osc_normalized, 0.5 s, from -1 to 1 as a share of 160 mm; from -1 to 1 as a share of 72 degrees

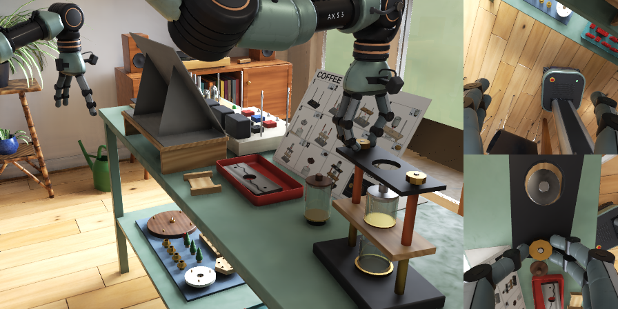R 472 -552 244, 0 0 -100, -89 46 0, 24, tips 0 -23 145, 12 20 146, -12 18 147. L 390 238 193, 0 0 -100, 0 -100 0, 126, tips 0 75 145, 12 -74 147, -12 -74 147. Base. Camera -304 -889 525, 72 60 -36, 64 -77 0

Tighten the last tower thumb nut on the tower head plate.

[-0.001, 0.000, -0.002, 0.001, 0.001, -0.028, 0.90, 0.000, 0.087, -0.024, 0.000, -0.046, -0.017, 0.000, -0.048, -0.023, 0.000, 0.000, 0.000, 0.000, 0.000, 0.000, -1.00, 0.000, 0.000, 0.000, 0.000, 0.000, 0.000, 0.000, 0.000, 0.000, 0.000, 0.000, 0.000]
